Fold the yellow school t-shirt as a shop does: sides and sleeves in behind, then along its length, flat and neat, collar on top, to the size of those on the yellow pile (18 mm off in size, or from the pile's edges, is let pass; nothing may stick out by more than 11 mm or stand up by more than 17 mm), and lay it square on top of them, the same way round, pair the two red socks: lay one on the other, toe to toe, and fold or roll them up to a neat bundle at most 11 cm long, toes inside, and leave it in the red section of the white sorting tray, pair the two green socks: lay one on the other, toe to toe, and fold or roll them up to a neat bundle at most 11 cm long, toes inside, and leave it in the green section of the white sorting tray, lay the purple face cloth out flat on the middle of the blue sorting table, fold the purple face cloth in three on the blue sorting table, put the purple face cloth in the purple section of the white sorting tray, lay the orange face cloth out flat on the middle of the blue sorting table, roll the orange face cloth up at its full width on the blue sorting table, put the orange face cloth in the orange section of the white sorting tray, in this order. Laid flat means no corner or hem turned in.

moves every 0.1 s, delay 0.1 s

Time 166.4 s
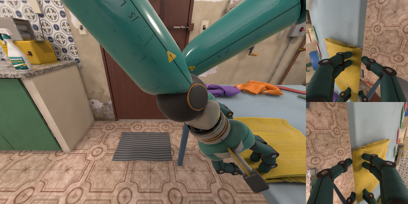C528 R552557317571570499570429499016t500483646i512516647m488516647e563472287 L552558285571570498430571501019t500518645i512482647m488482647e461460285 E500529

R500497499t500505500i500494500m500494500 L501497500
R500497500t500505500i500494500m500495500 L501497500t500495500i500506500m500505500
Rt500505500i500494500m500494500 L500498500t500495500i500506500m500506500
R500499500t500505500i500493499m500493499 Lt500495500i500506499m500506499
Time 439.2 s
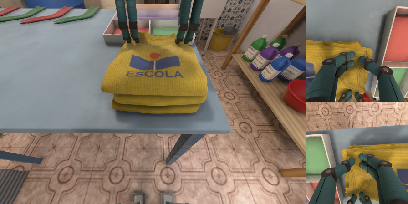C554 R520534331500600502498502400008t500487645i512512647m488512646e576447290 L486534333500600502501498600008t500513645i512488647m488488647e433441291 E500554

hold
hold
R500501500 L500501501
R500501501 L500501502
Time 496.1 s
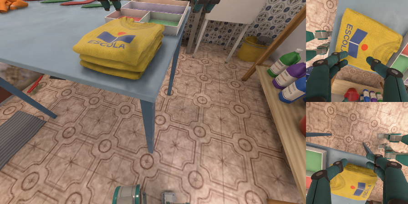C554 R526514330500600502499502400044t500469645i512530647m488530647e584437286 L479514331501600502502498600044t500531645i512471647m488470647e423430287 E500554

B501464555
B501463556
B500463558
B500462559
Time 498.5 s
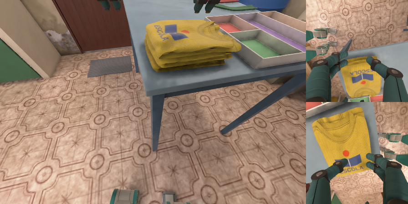C554 R526514330500600502499502400044t500469645i512530647m488530647e584437286 L479514331501600502502498600044t500531645i512471647m488470647e423430287 E500554

B500477537
B500479533
B500480530
B500482527
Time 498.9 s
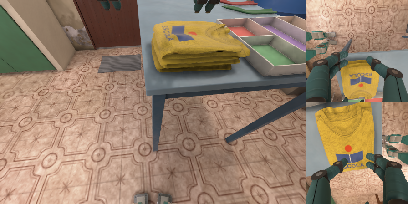C554 R526514330500600502499502400044t500469645i512530647m488530647e584437285 L479514331501600502502498600044t500531645i512471647m488470647e423430288 E500554

B500485524
B500487520
B499490515
B499492512
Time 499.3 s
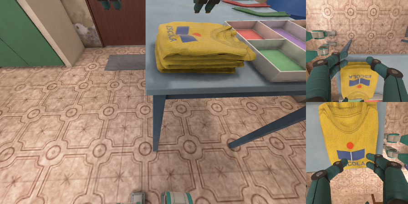C554 R526515330500600502499502400044t500469645i512530647m488530647e584437286 L479514331501600502502498600044t500531645i512471647m488470647e423430287 E500554

B500495509
B500497505
hold
B500498500
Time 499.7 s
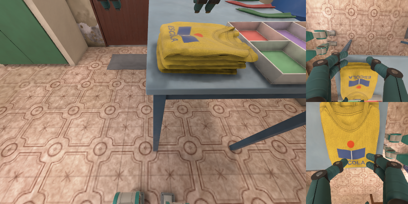C554 R526515330500600502499502400044t500469645i512530647m488530647e584437286 L479514331500600502502498600044t500531645i512471647m488470647e423430287 E500554

B500496500
B500494500
B500493500
B500491500
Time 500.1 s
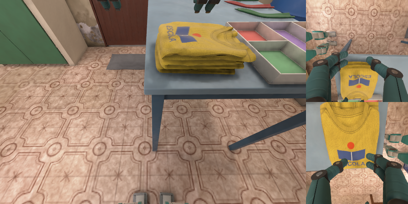C554 R526514330500600502499502400044t500469645i512530647m488530647e584437286 L479514331500600502502498600044t500531645i512471647m488470647e423430287 E500554

B500489500
B500486500
B500484501
B500483501
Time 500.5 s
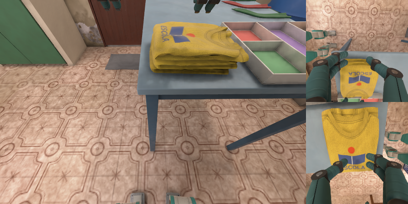C554 R526514330500600502499502400044t500469645i512530647m488530647e584437286 L479514331501600502502498600044t500531645i512471647m488470647e423430287 E500554

B500482500
B500480500
B500478501
B500476501
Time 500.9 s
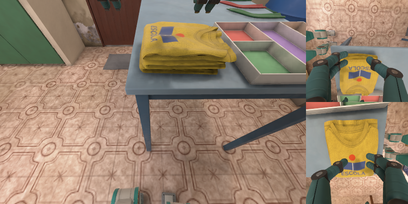C554 R526514330500600502499502400044t500469645i512530647m488530647e584437286 L479514331501600502502498600044t500531645i512471647m488470647e423430287 E500554

B500474500
B499473500
B499472501
B500470501
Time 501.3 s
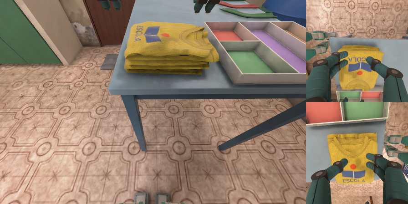C554 R526514330500600502499502400044t500469645i512530647m488530647e584437286 L479514331501600502502498600044t500531645i512471647m488470647e423430287 E500554

B500469501
B500468500
B500467500
B500465501
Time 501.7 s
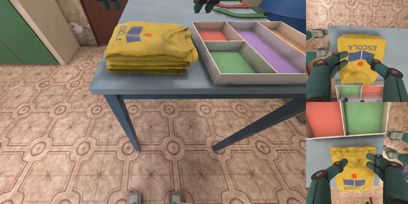C554 R526515330500600502499502400044t500469645i512530647m488530647e584437286 L479514331501600502502498600044t500531645i512471647m488470647e423430287 E500554

B500464501
B500463501
B500462501
B499462501
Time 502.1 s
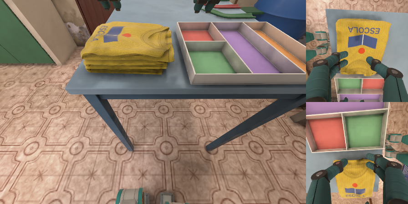C554 R526514330500600502499502400044t500469645i512530647m488530647e582437286 L479514331500600502502498600044t500531645i512471647m488470647e421430287 E500554

B499462501
B500461501
B500459501
B500459500
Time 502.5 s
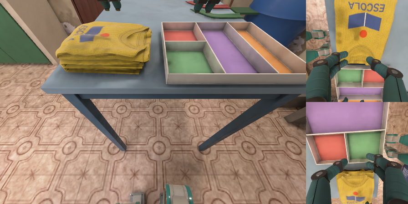C554 R526514330500600502499502400044t500469645i512530647m488530647e584437286 L479514331501600502502498600044t500531645i512471647m488470647e423430287 E500554

B500459500
B500459501
B500458501
B500458501
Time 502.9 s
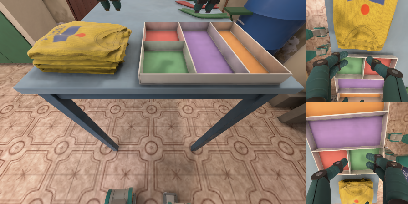C554 R526514330500600502499502400044t500469645i512530647m488530647e584437286 L479514331501600502502498600044t500531645i512471647m488470647e423430287 E500554

B499459501
B499459501
B500460501
B500460501
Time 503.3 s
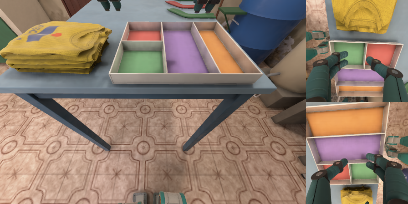C554 R526514330500600502499502400044t500469645i512530647m488530647e584437286 L479514331500600502502498600044t500531645i512471647m488470647e423430287 E500554

B500460501
B500460501
B500461501
B500461501
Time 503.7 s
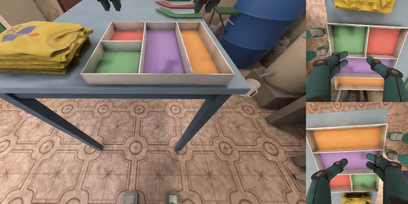C554 R526515330500600502499502400044t500469645i512530647m488530647e582437286 L479514331500600502502498600044t500531645i512471647m488470647e421430287 E500554

B499462501
B499463500
B500464500
B500465501
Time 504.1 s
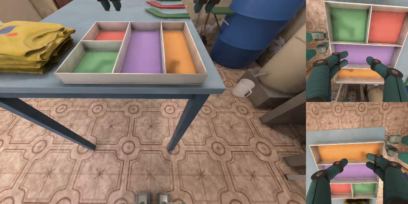C554 R526514330500600502499502400044t500469645i512530647m488530647e584437286 L479514331500600502502498600044t500531645i512471647m488470647e423430287 E500554

B500466501
B500468501
B500469501
B500470501
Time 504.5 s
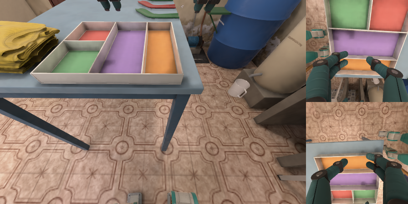C554 R526514330500600502499502400044t500469645i512530647m488530647e584437286 L479514331500600502502498600044t500531645i512471647m488470647e423430287 E500554

B500472500
B500473500
B499475500
B499476501
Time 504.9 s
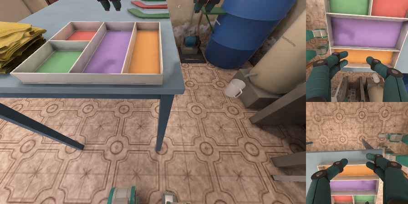C554 R526515330500600502499502400044t500469645i512530647m488530647e584437286 L479514331500600502502498600044t500531645i512471647m488470647e423430287 E500554

B500478501
B500479501
B500481500
B500483500
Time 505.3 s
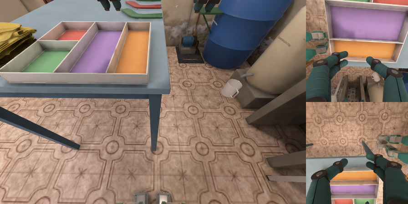C554 R526515330500600502499502400044t500469645i512530647m488530647e584437286 L479514331500600502502498600044t500531645i512471647m488470647e423430287 E500554

B500485500
B500487500
B500489500
B500491500
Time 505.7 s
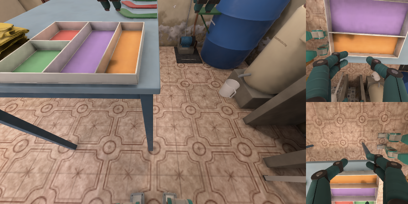C554 R526514330500600502499502400044t500469645i512530647m488530647e584437286 L479514331500600502502498600044t500531645i512471647m488470647e423430287 E500554

B500492501
B500494501
B500496500
hold
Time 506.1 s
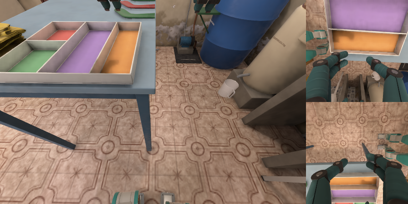C554 R526514330500600502499502400044t500469645i512530647m488530647e584437286 L479514331500600502502498600044t500531645i512471647m488470647e423430287 E500554

B500499501
B500498504
B500495508
B500492512
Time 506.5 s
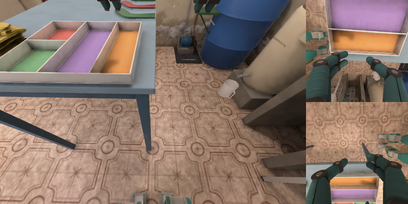C554 R526514330500600502499502400044t500469645i512530647m488530647e584437286 L479514331501600502502498600044t500531645i512471647m488470647e424430287 E500554

B500489516
B500487520
B501485524
B501483527
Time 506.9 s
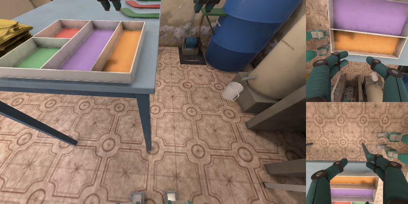C554 R526514330500600502499502400044t500469645i512530647m488530647e584437286 L479514331501600502502498600044t500531645i512471647m488470647e423430287 E500554

B501481530
B500478533
B500476536
B501474539
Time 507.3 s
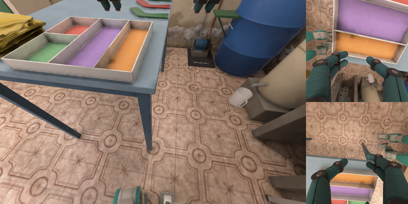C554 R526514330500600502499502400044t500469645i512530647m488530647e584437286 L479514331501600502502498600044t500531645i512471647m488470647e423430287 E500554

B502473542
B502471545
B501469548
B501468550
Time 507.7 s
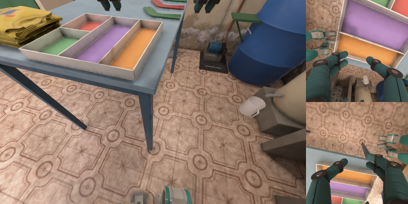C554 R526515330500600502499502400044t500469645i512530647m488530647e584437286 L479514331501600502502498600044t500531645i512471647m488470647e423430287 E500554

B502467553
B502465555
B502464556
B502463557
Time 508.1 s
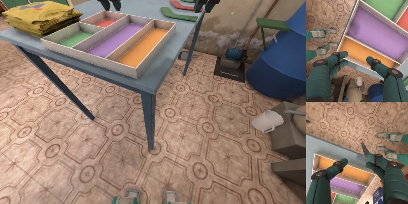C554 R526515330500600502499502400044t500469645i512530647m488530647e584437286 L479514331501600502502498600044t500531645i512471647m488470647e423430287 E500554

B503461559
B503460561
B502460563
B502460563
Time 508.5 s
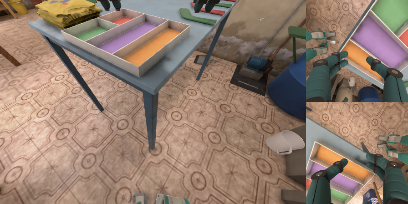C554 R526515330500600502499502400044t500469645i512530647m488530647e584437286 L479514331501600502502498600044t500531645i512471647m488470647e423430287 E500554

B503459563
B503459563
B503459564
B502460563
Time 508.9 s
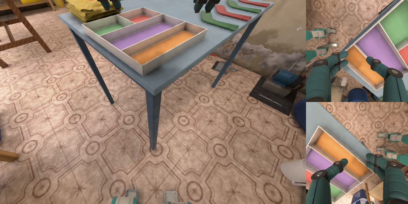C554 R526514330500600502499502400044t500469645i512530647m488530647e584437284 L479514331501600502502498600044t500531645i512471647m488470647e423430289 E500554

B502460562
B502460562
B503460562
B503461561
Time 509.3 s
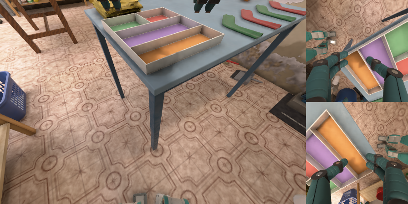C554 R526514330500600502499502400044t500469645i512530647m488530647e584437286 L479514331501600502502498600044t500531645i512471647m488470647e423430287 E500554

B502462559
B502463557
B502464556
B502465554
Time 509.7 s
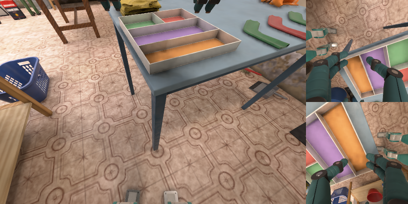C554 R526514330500600502499502400044t500469645i512530647m488530647e584437286 L479514331501600502502498600044t500531645i512471647m488470647e423430287 E500554

B502467552
B502469549
B501470547
B501471544
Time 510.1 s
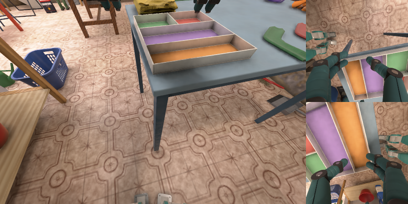C554 R526514330500600502499502400044t500469645i512530647m488530647e584437284 L479514331501600502502498600044t500531645i512471647m488470647e423430288 E500554

B501473542
B501475539
B501477535
B501479532
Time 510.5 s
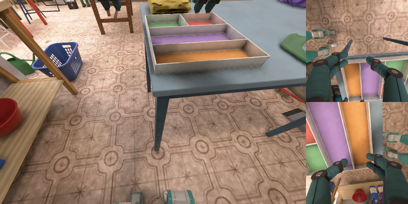C554 R526515330500600502499502400044t500469645i512530647m488530647e584437286 L479514331501600502502498600044t500531645i512471647m488470647e423430287 E500554

B501482529
B500484525
B500486521
B500488518
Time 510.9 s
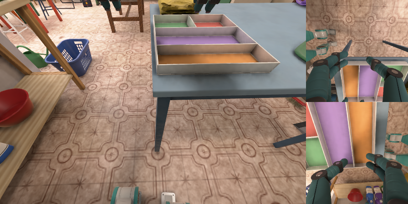C554 R526514330500600502499502400044t500469645i512530647m488530647e584437286 L479514331501600502502498600044t500531645i512471647m488470647e423430287 E500554

B500491515
B500493511
B500495507
hold
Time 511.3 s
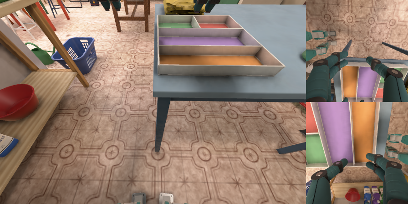C554 R526514330500600502499502400044t500469645i512530647m488530647e584437286 L479514331501600502502498600044t500531645i512471647m488470647e423430287 E500554

hold
B500498500
B500496500
B501494500
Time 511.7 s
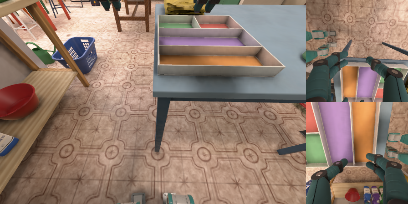C554 R526514330500600502499502400044t500469645i512530647m488530647e584437286 L479514331501600502502498600044t500531645i512471647m488470647e423430287 E500554

B501492500
B500489500
B500487500
B500486500
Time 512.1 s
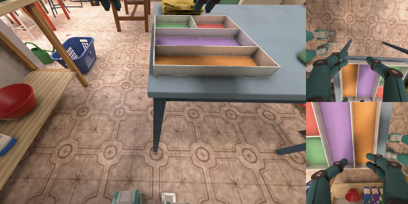C554 R526514330500600502499502400044t500469645i512530647m488530647e584437286 L479514331501600502502498600044t500531645i512471647m488470647e423430287 E500554

B501485501
B501483501
B501481500
B501479500
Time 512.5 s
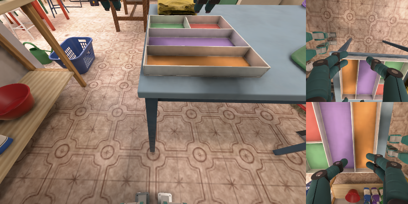C554 R526515330500600502499502400044t500469645i512530647m488530647e584437286 L479514331501600502502498600044t500531645i512471647m488470647e423430287 E500554

B501478500
B501476500
B501475500
B501473500
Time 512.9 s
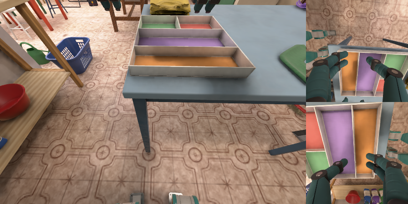C554 R526514330500600502499502400044t500469645i512530647m488530647e584437286 L479514331501600502502498600044t500531645i512471647m488470647e423430287 E500554

B501471500
B501470500
B501469500
B501468500
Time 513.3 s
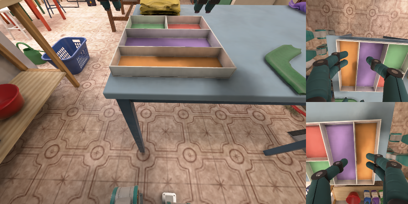C554 R526514330500600502499502400044t500469645i512530647m488530647e584437286 L479514331500600502502498600044t500531645i512471647m488470647e423430287 E500554

B501466500
B501465500
B502464501
B502463501
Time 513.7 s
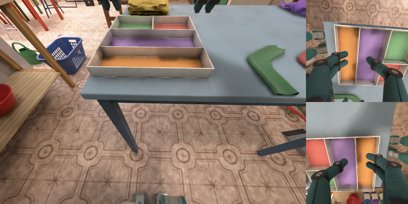C554 R526514330500600502499502400044t500469645i512530647m488530647e582437286 L479514331500600502502498600044t500531645i512471647m488470647e421430287 E500554

B502462500
B501462500
B501461500
B501461500
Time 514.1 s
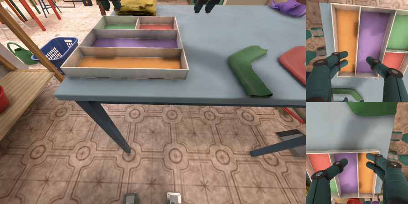C554 R526514330500600502499502400044t500469645i512530647m488530647e584437286 L479514331500600502502498600044t500531645i512471647m488470647e423430287 E500554

B502460500
B502460500
B502459500
B501458500
